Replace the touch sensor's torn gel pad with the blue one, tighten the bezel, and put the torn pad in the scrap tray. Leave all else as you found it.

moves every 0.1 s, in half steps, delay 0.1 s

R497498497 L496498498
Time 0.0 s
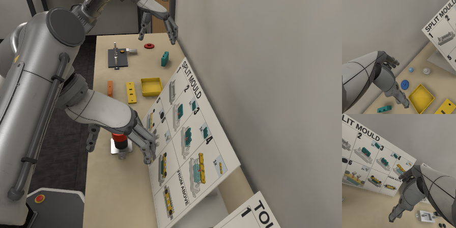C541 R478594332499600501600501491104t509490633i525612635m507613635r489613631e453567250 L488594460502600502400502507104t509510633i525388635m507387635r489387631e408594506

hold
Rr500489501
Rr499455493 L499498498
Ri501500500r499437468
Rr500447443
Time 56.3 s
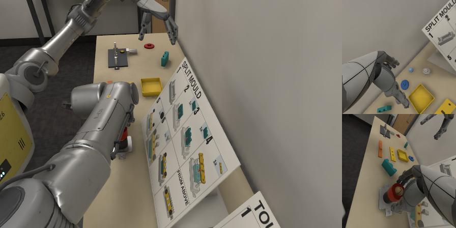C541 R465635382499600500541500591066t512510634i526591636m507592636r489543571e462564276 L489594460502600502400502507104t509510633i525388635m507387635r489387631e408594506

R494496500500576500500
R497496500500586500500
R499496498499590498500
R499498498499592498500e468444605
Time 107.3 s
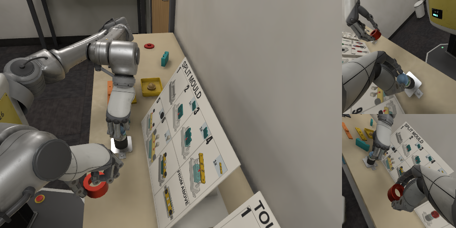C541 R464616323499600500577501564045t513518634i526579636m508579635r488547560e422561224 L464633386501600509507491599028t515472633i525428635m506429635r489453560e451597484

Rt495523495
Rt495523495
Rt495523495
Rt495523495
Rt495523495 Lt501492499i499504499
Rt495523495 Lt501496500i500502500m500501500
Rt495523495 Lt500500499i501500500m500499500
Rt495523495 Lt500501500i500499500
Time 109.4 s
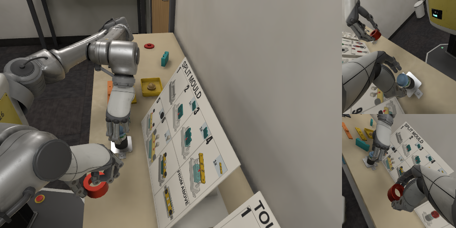C541 R464616323499600500577501564045t513518634i526579636m507579635r488547560e422561224 L464633386501600509507491599058t513486634i525412635m507412635r489456571e451597484

Rt495523495 L497482500
Rt495523495 L497474500
Rt495523495 L498466501
Rt495523495 L498460501
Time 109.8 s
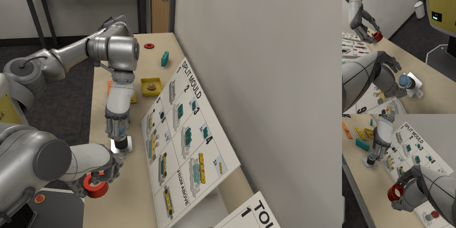C541 R464616323499600500577501564045t513518634i526579636m507579635r488547560e422561224 L464628386501600509507491599058t513486634i525412635m507412635r489456571e451594484

Rt495523495 L498458501
Rt495523495 L498462504
Rt495523495 L498472504
Rt495523495
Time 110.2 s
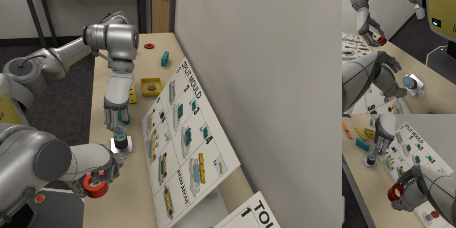C541 R464616323499600500577501564045t513518634i526579636m507579635r488547560e422561224 L464621387501600509507491599058t513486634i525412635m507412635r489456571e450591484

Rt495523495
Rt495523495
Rt495523495
R498498507500498500500t495523495 L501494510500498500500
R499500517500496500500t495523495 L502490524499496498500
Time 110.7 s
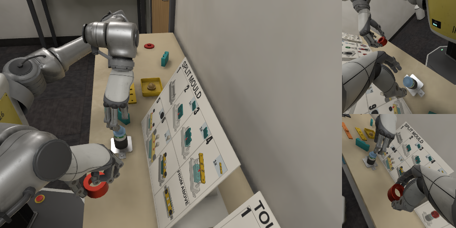C541 R464616324499600500576501565045t513518634i526579636m507579635r488547560e422561224 L464620387501600509506491599058t513486634i525412635m507412635r489456571e450591484

R497500531500492500500t495523495 L505486546497492500500
R498502544500488500500t495523495 L507482564497490500500
R499502548500488500500t495523495 L509480576497490500500
R500502550500488500500t495523495 L509478576497490500500
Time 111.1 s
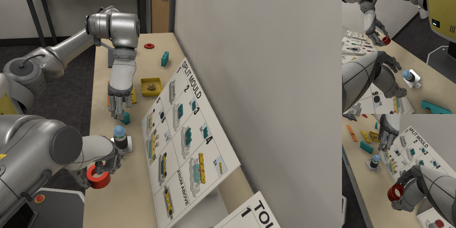C541 R464617332498600500571501570045t513518634i526579636m507579635r488547560e430560230 L466617400501600506500494600058t513486634i525412635m507412635r489456571e437589493

R500502550502488499500t495523495 L508478574499488498500
R499502548502486499500t495523495e538492539 L509478573499488498500
R499502548500486500500t495523495 L509478573497488500500
R499502548500488500500t495523495 L509478573497490500500
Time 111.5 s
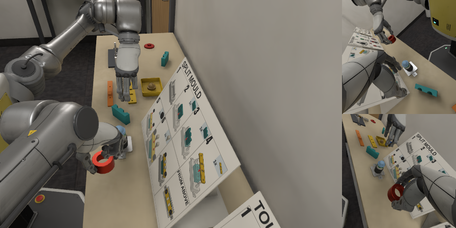C541 R464617343499600499564501577045t513518634i526579636m507579635r488547560e438558238 L467613415501600504491496600058t513486634i525412635m507412635r489456571e420585500

R499502548502488499500t495523495 L509480573499488498500
R500502547502488499500t495523495 L512478573499484498500
R497502547502488499500t495523495 L514478572500480500500
R499502548500488500500t495523495 L517478570500478500500
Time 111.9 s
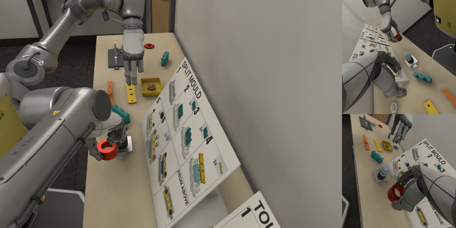C541 R464618353499600500557501582045t513518634i526579636m507579635r488547560e446559247 L470609431502600502480498598058t513486634i525412635m507412635r489456571e406579503

R499502548500488500500t495523495e530502542 L520478570499476498500
R499502548502486499500t495523495 L520480570499476498500
R497502547502486499500t495523495 L517478570499476498500
R499502545503488500500t495523495 L518478568499476498500
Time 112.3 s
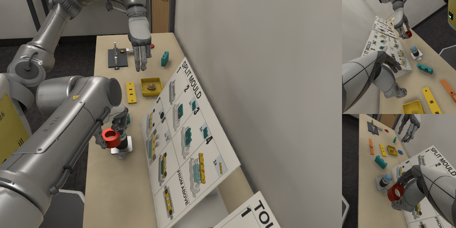C541 R464619364499600499549501587045t513518634i526579636m507579635r488547560e452559256 L474605446502600500463501593058t513486634i525412635m507412635r489456571e395575503

R497504547501488502500t495523495e526506543 L520480570499476498500
R499504548500488500500t495523495 L520480570500476500500
R499506548502488499500t495523495 L514482564500478500500
R498508544502488499500t495523495 L511484551500482497500
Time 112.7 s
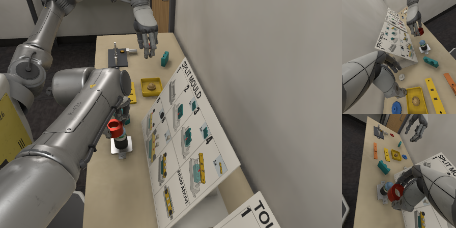C541 R464620374498600499540501591045t513518634i526579636m507579635r488547560e457561266 L478601460502600499448502585058t513486634i525412635m507412635r489456571e390572502

R500510537502490499500t495523495 L508486535500486497500
R499510530502494499500t495523495 L506488526502490499500
R498508523502496499500t495523495 L502494514
R497506515500496500500t495523495 L498496504500498500500
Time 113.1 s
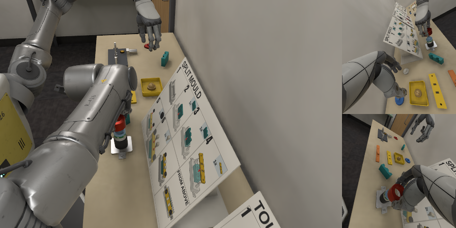C541 R464623381499600499535501594045t513518634i526579636m507579635r488547560e461563273 L479599466503600499441503581058t513486634i525412635m507412635r489456571e389572502

R498502507t495523495
R497500503t495523495
R497498500t495523495
Rt495523495
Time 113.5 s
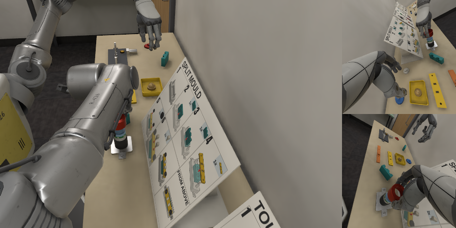C541 R464623383499600499534501594045t513518634i526579636m507579635r488547560e462563274 L479599467503600499441503581058t513486634i525412635m507412635r489456571e389572502

Rt495523495
Rt495523495
Rt495523495
Rt495523495 L499496496
Rt495523495
Rt495523495 L497498497
Rt495523495
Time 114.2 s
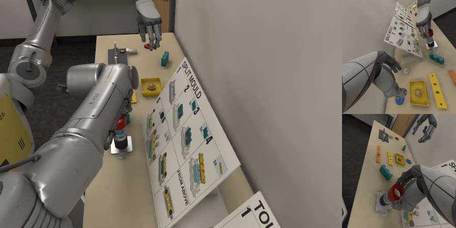C541 R464623383499600499534501594045t513518634i526579636m507579635r488547560e462563274 L479599466503600499441503581058t513486634i525412635m507412635r489456571e389572502

Rt495523495
Rt495523495
R499504498t495523495
R500508497t495523495
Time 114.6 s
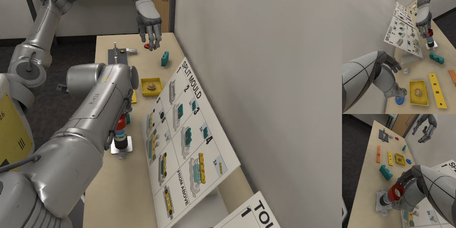C541 R465624383499600499534501594045t513518634i526579636m507579635r488547560e462564274 L479599466503600499441503581058t513486634i525412635m507412635r489456571e389572502

R500510497t495523495
R499510498t495523495
R496510498t495523495
R496510498t495523495
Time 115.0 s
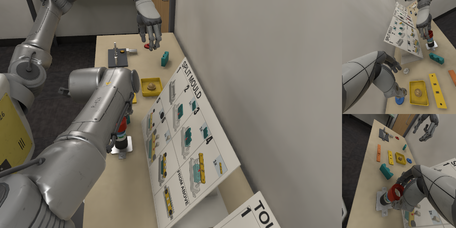C541 R465626383499600499534501594045t513518634i526579636m507579635r488547560e462565274 L479599466503600499441503581058t513486634i525412635m507412635r489456571e389572502

R499510498t495523495
R500510497t495523495
R499508498t495523495
R499508498t495523495e501500502
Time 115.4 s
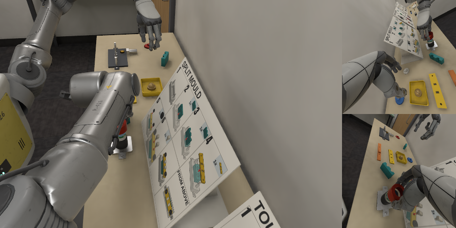C541 R465629383499600499534501594045t513518634i526579636m507579635r488547560e463566274 L479599466503600499441503581058t513486634i525412635m507412635r489456571e389572502

R497506497t495523495
R497504497t495523495
R497504497t495523495
R497504500t495523495
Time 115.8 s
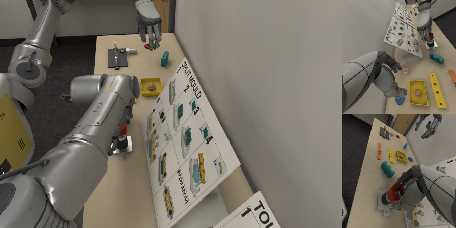C541 R465630382499600499534501594045t513518634i526579636m507579635r488547560e463566274 L479599466503600499441503581058t513486634i525412635m507412635r489456571e389572502

R497504500t495523495
R499498498t495523495
Rt495522495
Rt495522495
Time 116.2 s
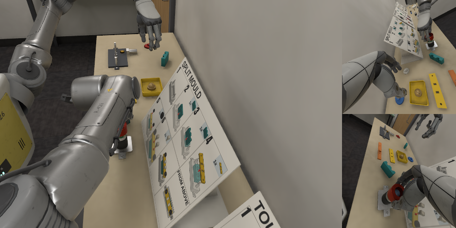C541 R465630383499600499534501594045t513518634i526579636m507579635r488547560e463566275 L479599466503600499441503581058t513486634i525412635m507412635r489456571e389572502

Rt495522495
Rt495522495
Rt495522495
Rt495522496
Rt495522496
Rt495522496
R496498498t495523495
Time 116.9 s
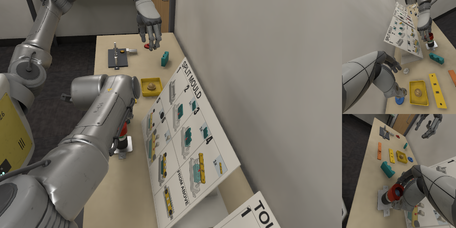C541 R465630383499600499534501594045t513518634i526579636m507579635r488547560e463566275 L479599466503600499441503581058t513486634i525412635m507412635r489456571e389572502

R497496497t495523495
R497494497t495523495
R496494495t495522495
Rt495522495i499489497
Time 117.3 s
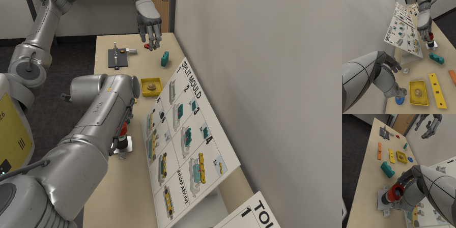C541 R465630382499600499534501594045t513518634i526579636m507579635r488547560e463565274 L479599466503600499441503581058t513486634i525412635m507412635r489456571e389572502

Rt495522495
R497500497t495522495
R497502497t495522496
R497504497t495522496
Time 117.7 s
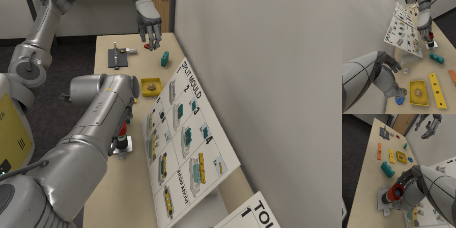C541 R465630382499600499534501594045t513518634i527579635m507579635r488547560e463566274 L479599466503600499441503581058t513486634i525412635m507412635r489456571e389572502

R497504497t495522496
R497504497t495522495
R497504497t495522495
R497504497t495522495
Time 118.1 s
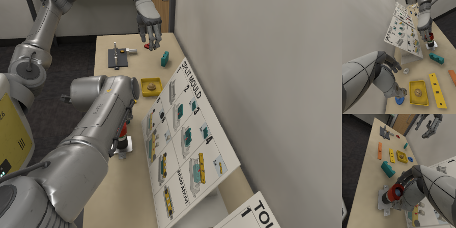C541 R465631382499600499534501594045t513518634i527579635m507579635r488547560e463566274 L479599466503600499441503581058t513486634i525412635m507412635r489456571e389572502

R497496497t496522495
Rt496522495
Rt496522495
Rt496522495
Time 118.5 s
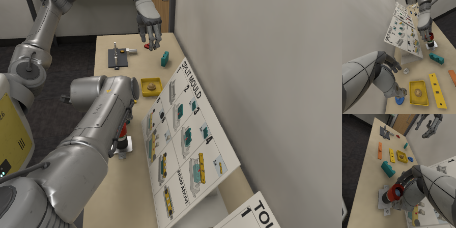C541 R465631382499600499534501594045t513518634i527579635m507579635r488547560e463566274 L479599466503600499441503581058t513486634i525412635m507412635r489456571e389572502

Rt496522495i498489498
Rt496522495
Rt496522495
R497496500t496522496
R498494501t496522496
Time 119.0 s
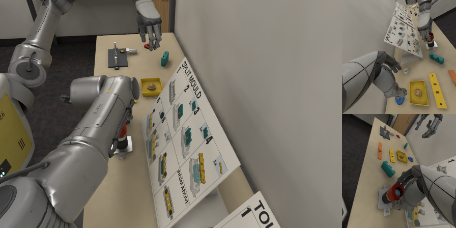C541 R465631382499600499534501594045t513518634i527579635m507579635r488547560e463566274 L479599466503600499441503581058t513486634i525412635m507412635r489456571e389572502

R498494501t496522496
R499494498t496522496
R497492497t496523495
R497490497t496523495
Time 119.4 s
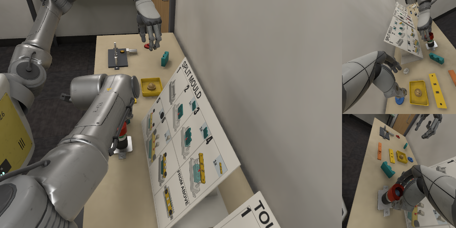C541 R465630382499600499534501594045t513518634i527579635m507579635r488547560e463566274 L479599466503600499441503581058t513486634i525412635m507412635r489456571e389572502

R497492500t496522495
R497494500t496522495
Rt496522496
Rt496522496
